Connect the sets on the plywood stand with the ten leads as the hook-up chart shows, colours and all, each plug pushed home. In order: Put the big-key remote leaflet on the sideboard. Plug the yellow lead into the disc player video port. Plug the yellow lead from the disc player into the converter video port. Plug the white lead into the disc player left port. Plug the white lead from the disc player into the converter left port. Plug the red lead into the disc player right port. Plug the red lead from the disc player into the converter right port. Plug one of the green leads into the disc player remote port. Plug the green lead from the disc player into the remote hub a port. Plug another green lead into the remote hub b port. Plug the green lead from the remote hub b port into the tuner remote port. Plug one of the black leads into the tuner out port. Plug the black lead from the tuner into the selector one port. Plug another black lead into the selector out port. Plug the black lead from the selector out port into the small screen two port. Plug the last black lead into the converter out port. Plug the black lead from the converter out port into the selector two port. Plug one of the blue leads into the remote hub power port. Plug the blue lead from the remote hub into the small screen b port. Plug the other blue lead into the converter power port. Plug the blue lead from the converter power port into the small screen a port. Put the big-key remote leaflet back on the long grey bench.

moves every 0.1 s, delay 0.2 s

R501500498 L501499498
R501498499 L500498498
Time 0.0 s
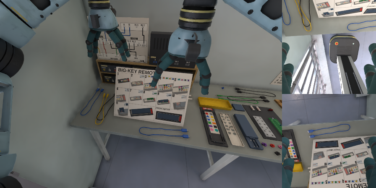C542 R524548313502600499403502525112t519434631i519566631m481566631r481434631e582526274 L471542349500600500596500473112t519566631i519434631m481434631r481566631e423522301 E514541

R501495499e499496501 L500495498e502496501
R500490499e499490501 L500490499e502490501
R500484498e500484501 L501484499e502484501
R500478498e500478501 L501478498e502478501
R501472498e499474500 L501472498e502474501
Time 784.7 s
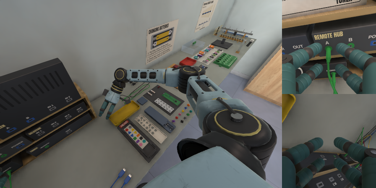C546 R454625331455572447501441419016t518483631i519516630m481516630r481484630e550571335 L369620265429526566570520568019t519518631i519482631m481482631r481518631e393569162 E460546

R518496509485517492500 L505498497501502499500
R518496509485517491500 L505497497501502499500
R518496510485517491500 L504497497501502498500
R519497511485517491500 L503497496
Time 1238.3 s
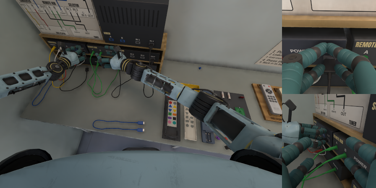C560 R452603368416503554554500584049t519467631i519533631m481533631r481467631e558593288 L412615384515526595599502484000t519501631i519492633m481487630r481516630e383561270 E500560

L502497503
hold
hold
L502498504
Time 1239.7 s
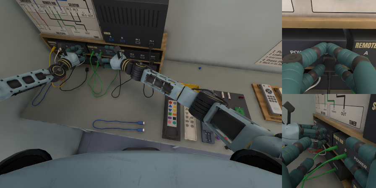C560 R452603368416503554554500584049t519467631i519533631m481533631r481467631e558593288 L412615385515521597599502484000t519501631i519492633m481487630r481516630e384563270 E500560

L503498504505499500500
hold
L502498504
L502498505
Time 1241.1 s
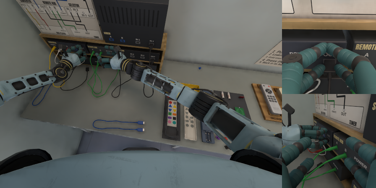C560 R452603368416503554554500584049t519467631i519533631m481533631r481467631e558593289 L413615386515517597599503484000t519501631i519492633m481487629r481516630e385565271 E500560

L501499499
L501499498
L501499497
hold
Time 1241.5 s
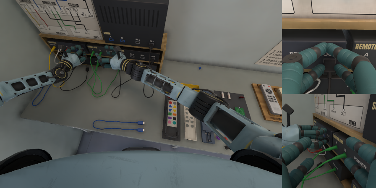C560 R452603368416503554554500584049t519467631i519533631m481533631r481467631e558593288 L413615385515516598599503484000t519501631i519492633m481487630r481516630e384565270 E500560

hold
hold
hold
hold
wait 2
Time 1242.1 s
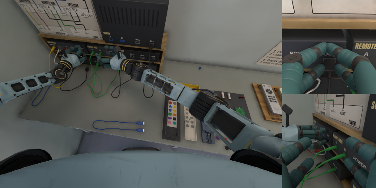C560 R451603367416503554554500584049t519467631i519533631m481533631r481467631e558593287 L412615384515515598599503485000t519501631i519492633m481487630r481516630e384564268 E500560

L501498497
hold
hold
hold
hold
L500498497
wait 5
L501498498
hold
hold
hold
Lt500476483i500538471m500533479r500466479
Lt500490492i500524484m500521489r500477489
Lt500510499i500499496m500502499r500496499
Lt500516500i500486499m500492501r500506501
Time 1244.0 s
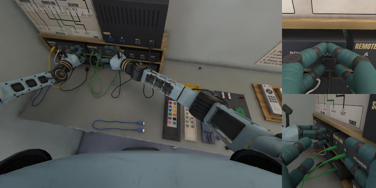C560 R451603367416503554554500584049t519467631i519533631m481533631r481467631e558593287 L412615384515515598599503484000t519501631i519492632m481487630r481516630e384564268 E500560

Lt500517501m500492501r500506501
Lm500492501r500506500
Lm500496500r500503500
Lm500499500r500501500
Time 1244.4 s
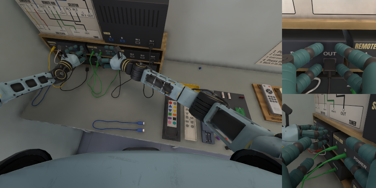C560 R451603367416503554554500584049t519467631i519533631m481533631r481467631e558593288 L412615384515515598599503485023t519520631i519481631m481479631r481521631e384564268 E500560

hold
Lr500499500
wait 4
L502499500
hold
hold
hold
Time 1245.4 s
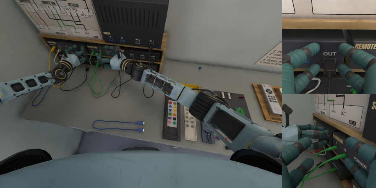C560 R451603367416503554554500584049t519467631i519533631m481533631r481467631e558593288 L413615384515515598599503485027t519522631i519479631m481478631r481522631e384565269 E500560

R507496494 L500497493
R514492488 L499495487
R523487480 L498493480
R530483473499500501500 L498492475m500501500
R534481468 L499492474500499500500
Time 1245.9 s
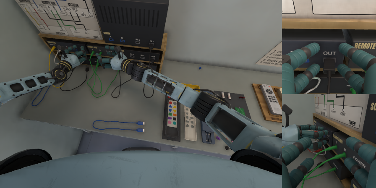C560 R454602365416503554554500584049t519467631i519533631m481533631r481467631e563594287 L412614382515515598599503485027t519522631i519479631m481478631r481522631e382563266 E500560

R536481466500499501500 L500493475499497500500
R537481466 L501493477499496500500
R538482467501498502500 L503493478499495500500t500499500i500502500
R538483468 L505492478499495500500i500501500r500499500
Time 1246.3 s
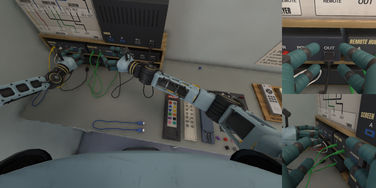C560 R463597358416503554554501584049t519467631i519533631m481533631r481467631e574594285 L411612376514515598599503486027t519522631i519479631m481479631r481522631e379561262 E500560

R538485468502498502500 L506491478499495500500
R539486470 L506492480499495500500
R540487472502499502500 L506495481499494500500
R543488474501498502500 L506499484499494500500
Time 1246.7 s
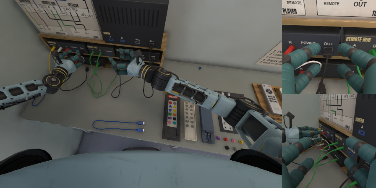C560 R475592348415502553553501585049t519467631i519533631m481533631r481467631e589593279 L412610369508517598600503491025t519521631i519480631m481479631r481521631e377559257 E500560

R546490476501498502500 L504504485498494500500
R549493479501497502500 L504509486498494500500
R551495482501497502500 L504514487498493500500
R552495484502497502500 L504519488498493500500
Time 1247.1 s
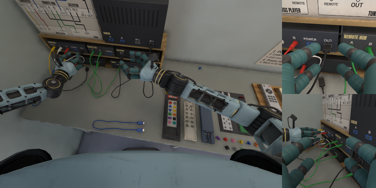C560 R490588339414500552552501586049t519467631i519533631m481533631r481467631e605589268 L414610363501519598600502499025t519521631i519480631m481479631r481521631e376558254 E500560

R551496485502497502500 L504522490497493500500
R548497487502497502500 L503522492497494500500
R545499490 L502523494497494500500
R545503498501497501500 L500523497497495500500
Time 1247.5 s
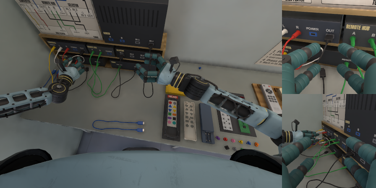C560 R506586334413497549549501587049t519467631i519533631m481533631r481467631e615583256 L414616360494521598600502506025t519521631i519480631m481479631r481521631e377561257 E500560

R545509507501496501500 L498524502497495500500
R545515517500496501500e507489494 L497525505497496500500
R542520524500496500500e501496502 L497526509497496500500
R534523529500496500500 L496526512497497500500
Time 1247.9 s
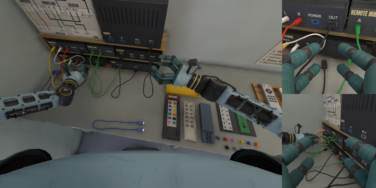C560 R520588334411496546546501589049t519467631i519533631m481533631r481467631e620577250 L414624360488524596599502512025t519521631i519480631m481479631r481521631e379564261 E500560

R525526532500496500500 L495526515497497499500
R513528534500496500500 L493526522497497499500
R504529535500497500500 L492525528e518512524
R495526531500497500500 L492521529498498500500
